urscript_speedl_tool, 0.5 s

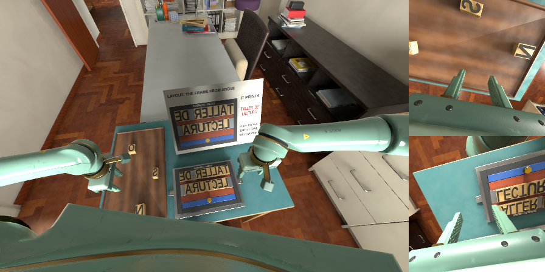R 161 512 195, -1 100 0, -99 -1 -16, 60. L -325 565 179, 0 100 0, 17 0 -99, 47. Base. Camera 654, 0 83 56, 100 0 0

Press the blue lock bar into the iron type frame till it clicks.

speedl(in_tool([-0.060, -0.204, -0.001, 0.00, 0.00, 0.00]), a=5) # right
rq_move(117) # right
speedl(in_tool([0.000, 0.000, 0.000, 0.00, 0.00, 0.00]), a=5) # left
rq_move(146) # left
set_base([0.000, 0.000, 0.000])
